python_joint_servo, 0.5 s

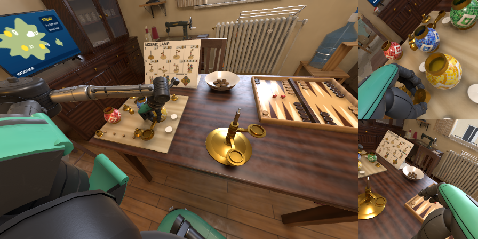R joints 82 64 -39 96 112 -80 -3, 512 -228 346, -10 37 -92, 73 66 19, 96, tips 15 -12 123, 21 106 124, 4 106 125, -13 107 122, -28 104 102. L joints 105 84 -106 128 57 -107 135, 387 407 81, 0 -1 -100, 4 -100 1, 19, tips 15 -30 124, 23 -66 125, 5 -62 125, -10 -42 56, -22 -42 51. Torso joints 190. Base. Head 35 37. Camera 154 51 476, 52 46 -72, 57 -81 -11
right.servo_j([1.438, 1.121, -0.680, 1.683, 1.954, -1.401, -0.060])
right.gripper.move(0.096)
right.move_thumb(0.015, -0.012, 0.123)
right.move_index(0.021, 0.106, 0.124)
right.move_middle(0.004, 0.106, 0.125)
right.move_ring(-0.013, 0.107, 0.122)
right.move_little(-0.028, 0.104, 0.102)
left.servo_j([1.833, 1.459, -1.856, 2.227, 1.002, -1.864, 2.364])
left.gripper.move(0.019)
left.move_thumb(0.015, -0.030, 0.124)
left.move_index(0.023, -0.066, 0.125)
left.move_middle(0.005, -0.062, 0.125)
left.move_ring(-0.010, -0.042, 0.056)
left.move_little(-0.022, -0.042, 0.051)
torso.move(0.190)
base.move(0.000, 0.000, 0.000)
head.move(0.619, 0.647)

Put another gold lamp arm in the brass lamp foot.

left.servo_j([1.896, 1.454, -1.750, 2.397, 0.960, -1.816, 1.958])
left.gripper.move(0.004)
left.move_thumb(0.017, -0.059, 0.112)
left.move_index(0.021, -0.049, 0.120)
left.move_middle(0.006, -0.050, 0.118)
left.move_ring(-0.011, -0.043, 0.056)
left.move_little(-0.021, -0.041, 0.051)
